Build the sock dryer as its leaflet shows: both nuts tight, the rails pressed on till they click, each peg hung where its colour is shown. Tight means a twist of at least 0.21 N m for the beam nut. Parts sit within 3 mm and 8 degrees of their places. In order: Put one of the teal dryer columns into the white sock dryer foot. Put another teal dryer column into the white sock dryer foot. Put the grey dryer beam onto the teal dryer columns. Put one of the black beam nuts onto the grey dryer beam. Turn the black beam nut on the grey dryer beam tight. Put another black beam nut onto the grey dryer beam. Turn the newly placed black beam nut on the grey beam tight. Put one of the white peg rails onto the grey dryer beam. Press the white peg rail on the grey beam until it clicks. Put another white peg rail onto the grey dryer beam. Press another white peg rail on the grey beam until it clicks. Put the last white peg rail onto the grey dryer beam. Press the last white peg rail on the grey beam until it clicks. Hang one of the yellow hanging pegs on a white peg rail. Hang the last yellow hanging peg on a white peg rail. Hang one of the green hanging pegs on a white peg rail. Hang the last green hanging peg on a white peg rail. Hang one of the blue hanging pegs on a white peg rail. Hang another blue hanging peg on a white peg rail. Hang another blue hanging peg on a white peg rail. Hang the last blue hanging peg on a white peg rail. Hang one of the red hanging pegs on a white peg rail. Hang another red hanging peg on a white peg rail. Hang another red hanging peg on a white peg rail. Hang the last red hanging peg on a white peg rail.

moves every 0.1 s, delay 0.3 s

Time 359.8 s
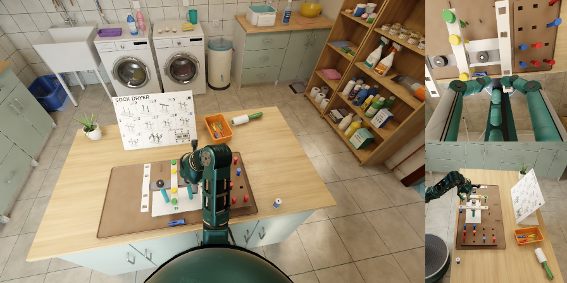C549 R487659334494599511593509466025t500479652i518510653m482510652e505646268 E505549

R493530470507476495500t500497500i503502500m497502500
R494533476505479494500t500492500i507504500m493504500
R494536480503481494500t500498500i502501500m498501500
R495539486500483495500t500494500i506503500m494503500
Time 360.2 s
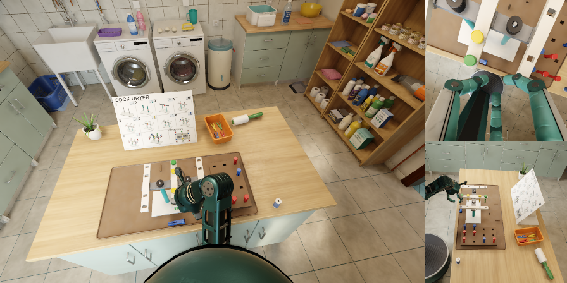C549 R484669318492597522599506508036t500473652i523513652m477513652e504650249 E505549

R496540491497486495500t500498500i503501500m497502500
R497538495496487495500t500492500i507504500m493504500
R497535497495488496500t500489500i510506500m490506500
R499536498493487496500t500484500i514508500m486508500
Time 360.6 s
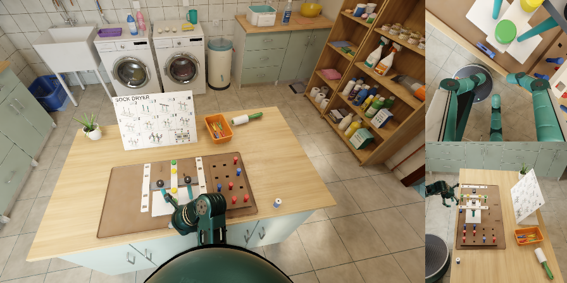C549 R482685311494597523594498534048t500467652i528516652m472516652e504650241 E505549

R500538498491486496500t500483500i515509500m485509500
R500533499491488497500t500482500i516509500m484509500
R500526501492491498500t500484500i515508500m486508500
R501520502494494498500
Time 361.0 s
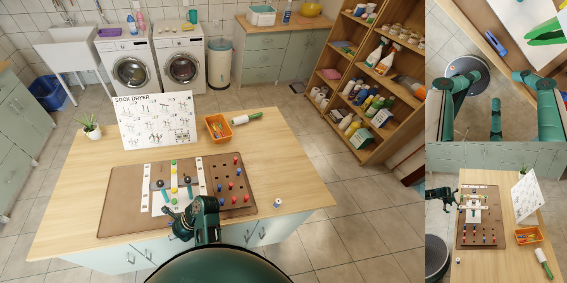C549 R481699309497599515587495549070t500456653i537522653m463522652e504650244 E505549

R501515501495496498500m495503500
R501508500
R500502500499500500500
R500500500
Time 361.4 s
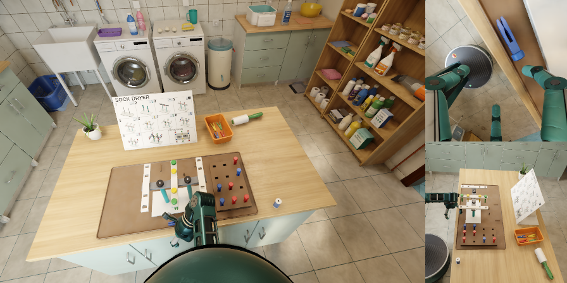C549 R481711308500600502579499562112t500435653i556532653m445532653e503649253 E505549

hold
R499500500
R494500499
R488500498
R482500497
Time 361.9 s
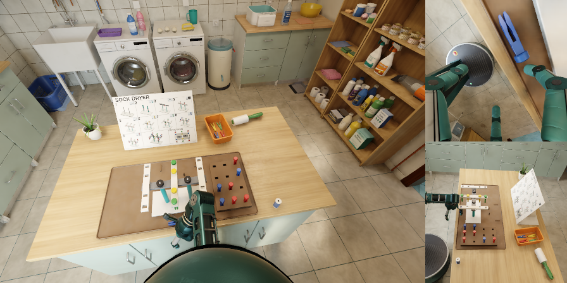C549 R481713309500600501578500562114t500435653i556533653m444532653e503649254 E505549

R479500497
R479500497
R479500497
R478500497
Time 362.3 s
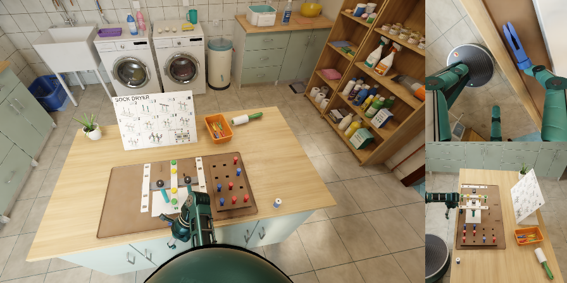C549 R475713308500600501578500562114t500435653i556533653m444532653e502649254 E505549

R478500497
R481500497
R485499498
R492499499
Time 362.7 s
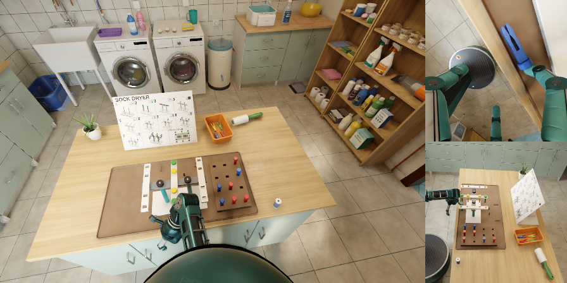C549 R468713307500600501578499562114t500435653i556533653m444532653e501649254 E505549

hold
hold
hold
R493500499
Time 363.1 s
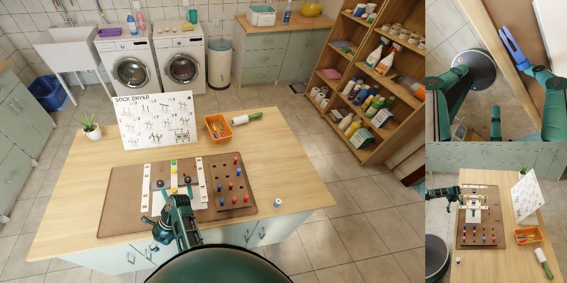C549 R461713306500600501578499562114t500435653i556533653m444532653e500649255 E505549

R485500498501500500500
R477501497502500501500
R474503496503500501500
R472502495503500501500
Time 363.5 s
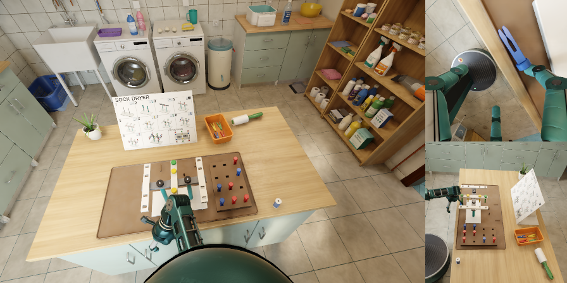C549 R460713306500600501578500562114t500435653i556533653m444532653e499649255 E505549

R471501496503500501500
R472500497
R472500499502500501500
R472500500
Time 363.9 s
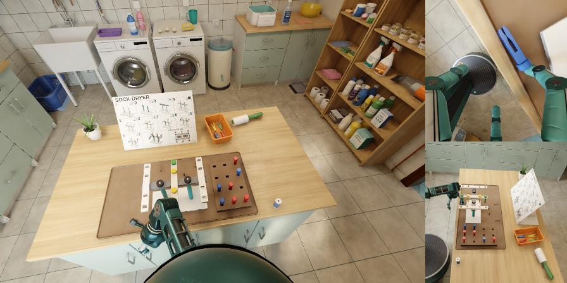C549 R448713304499600505578498562114t500435653i556533653m444532653e496649256 E505549

R472500501
R475500501
R480500502
R489500501
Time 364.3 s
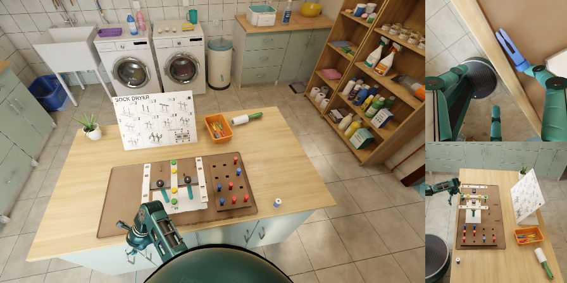C549 R437714304499600507578496562114t500435653i556533653m444532653e491647260 E505549

hold
R500500500
R500500500
R499500500
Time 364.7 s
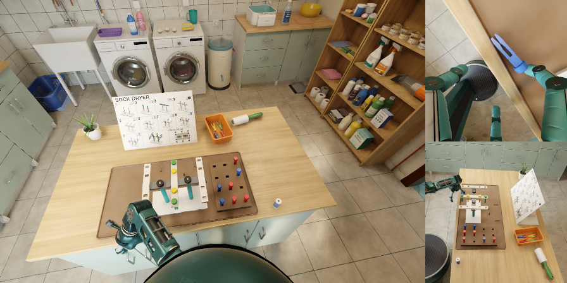C549 R430714304499600507578497562114t500435653i556533653m444532653e488646262 E505549

R493500499
R487501499
R483500499
R484499499
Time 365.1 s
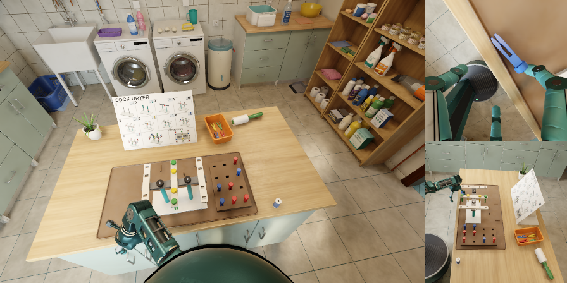C549 R429714304498600507578497562114t500435653i556533653m444532653e487646262 E505549

R490499499
hold
R505499497
R509497495
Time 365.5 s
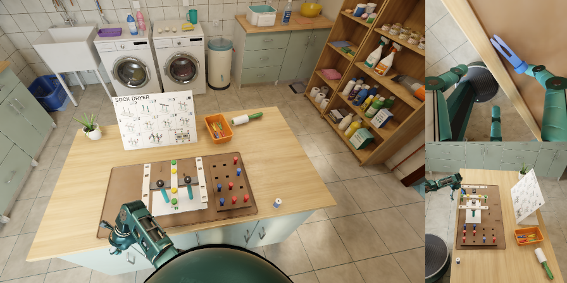C549 R423714304499600507578497562114t500435653i556533653m444532653e484645264 E505549

R511496490
R508496486
R502498483
R496498484
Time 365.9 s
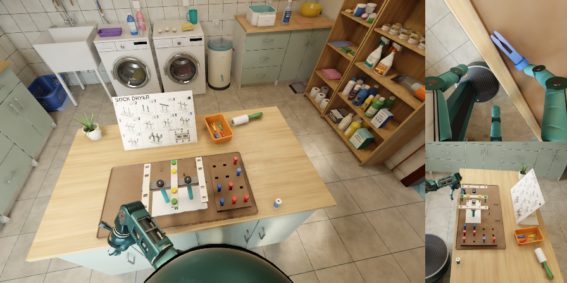C549 R425713302498600507578497562114t500435653i557533653m444532653e486646262 E505549

R491499488
R490500493
R493500498
hold
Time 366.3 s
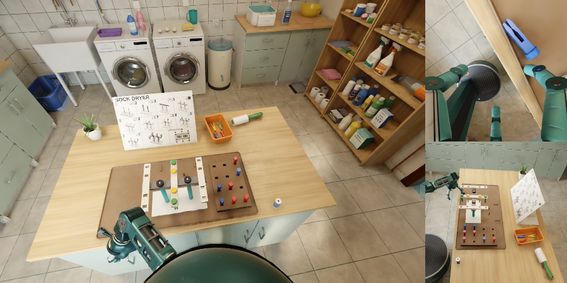C549 R425712296498600507578497562114t500435653i557533653m444532653e488647258 E505549

R500500500
hold
R499500500
R497501502
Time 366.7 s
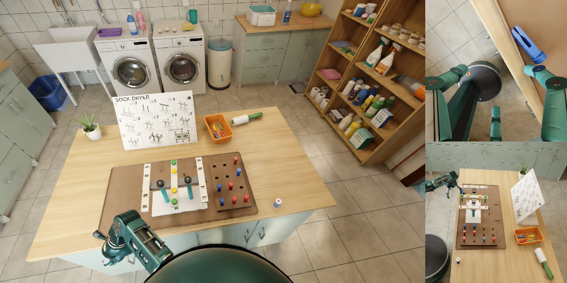C549 R423712295498600507578497562114t500435653i557533653m444532653e487647258 E505549

R494502506
R495503510
R497503513
R496502513
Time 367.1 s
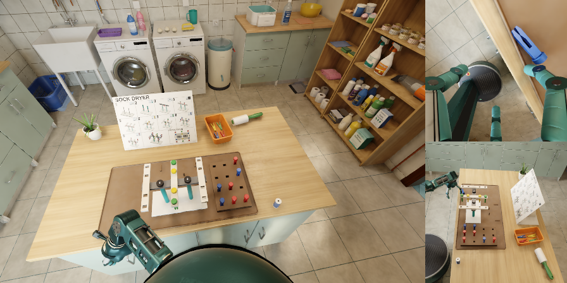C549 R422712295498600507578497562114t500435653i557533653m444532653e485646260 E505549

R495502512
R494501511
R495500509
R496499506
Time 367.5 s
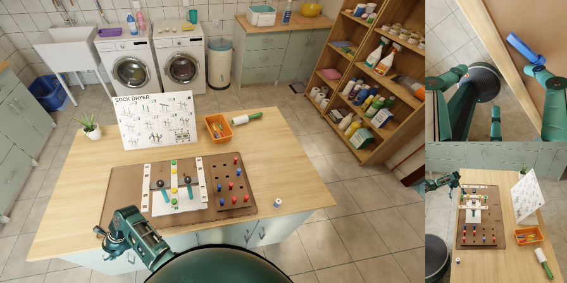C549 R420713300498600507578497562114t500435653i557533653m444532653e482645263 E505549

R499500501
R502498497
R504496494
R503497495
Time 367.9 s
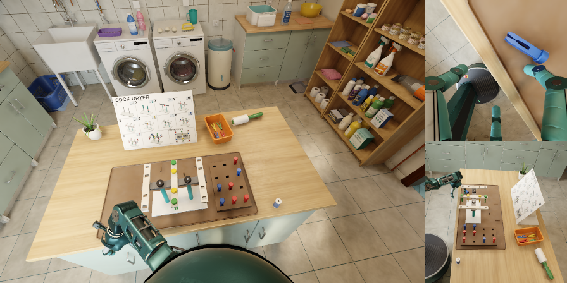C549 R418714303498600507578497562114t500435653i557533653m444532653e480643266 E505549

hold
hold
hold
R499493501
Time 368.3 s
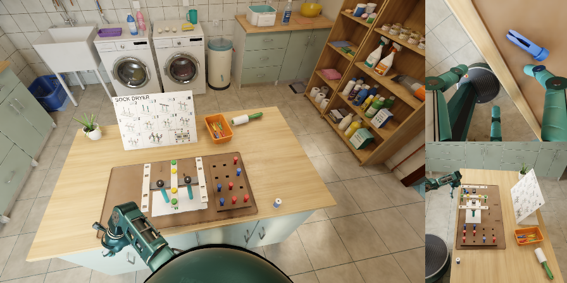C549 R419713302498600507578497562114t500435653i557533653m444532653e482644264 E505549

R499486501500501500500t500503500i498499500m502499500
R500479502500506500500t500505500i497498500m503498500
R500475503499513501500t500510500i490494500m510494500
R498470507498519502500t500503500i497498500m503498500
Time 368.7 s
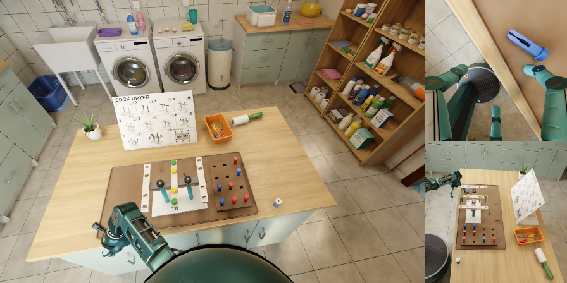C549 R419712302498600507578497562114t500435653i557533653m444532653e482644264 E505549

R496467511497522502500t500503500i495497500m505497500
R494467516497524502500t500506500i493496500m507496500
R494472520496524502500t500508500i490494500m510494500
R494483525496523502500t500508500i490494500m510494500
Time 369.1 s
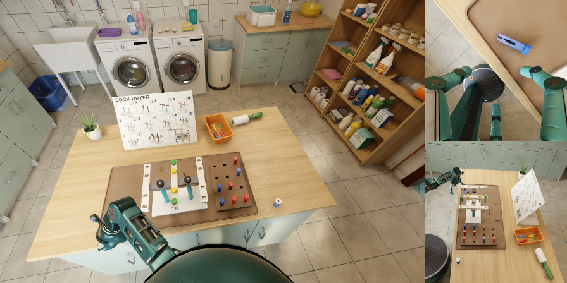C549 R418700304498600505589500545099t500442653i550529653m450529653e483645264 E505549

R493492528496521502500t500508500i490494500m510494500
R493503527496521501500t500511500i489494500m511494500
R493512525496522501500t500512500i489494500m511494500
R492521521496523501500t500512500i490494500m510494500
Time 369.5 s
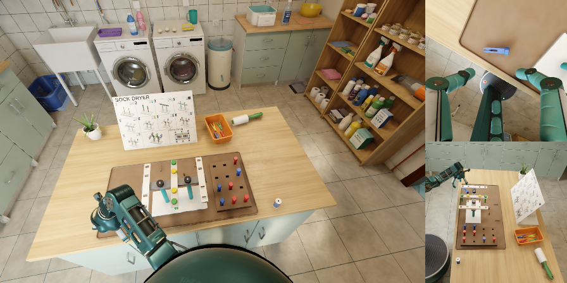C549 R416690311496600501599504516081t500449653i541524653m459524653e481643267 E505549

R493526517497523501500t500512500i495497500m505497500
R495524511498519500500t500506500i496498500m504498500
R498519505499513500500t500503499i496498499m504498499
R500510501500506500500t500506498i490495497m509495497
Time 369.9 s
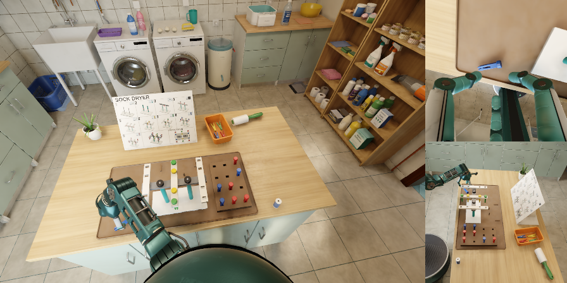C549 R413694321494600496599505484053t500463653i529517653m471517653e478640272 E505549

Rt500501500i499500500m500500499
Rm498501501
R500500500t500498501
R500501500m498501501
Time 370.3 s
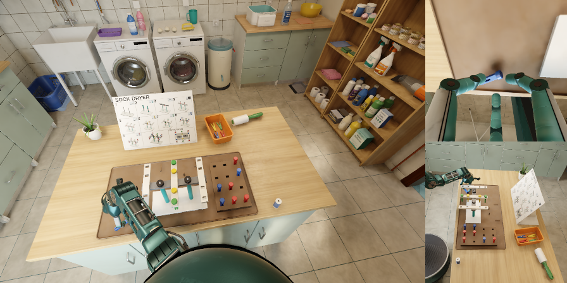C549 R412702325493600494593504464039t500471652i523513652m477513652e477640273 E505549

R500506500
R500513500
R501518500
R501519500
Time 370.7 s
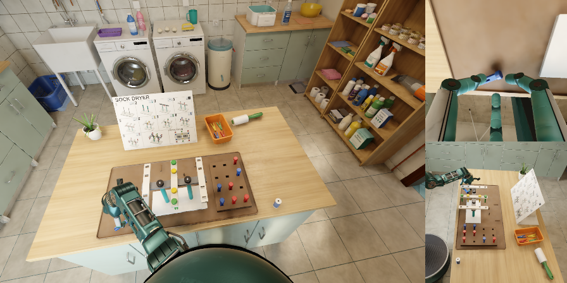C549 R412702325493600495593504464041t500471652i525514653m475514653e477640273 E505549

R501517501
R501514501t500503500i497499500m503498500
R501509500t500508500i493496500m508496500
R500504500t500512500i489494500m511494500
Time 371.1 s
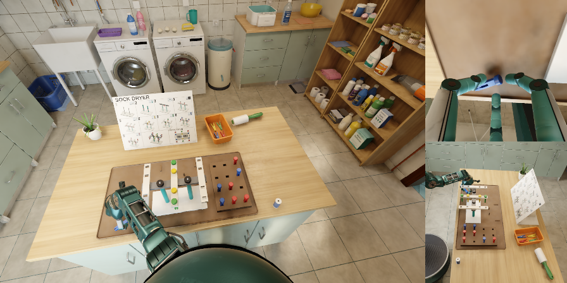C549 R412710325494600495593504464041t500471652i525514653m475514653e476639274 E505549

Rt500512500i490494500m511494500
Rt500504500i496498499m502499499
R499502498t500508496i488493494m511493494
R499501498t500517491i479488487m522487486
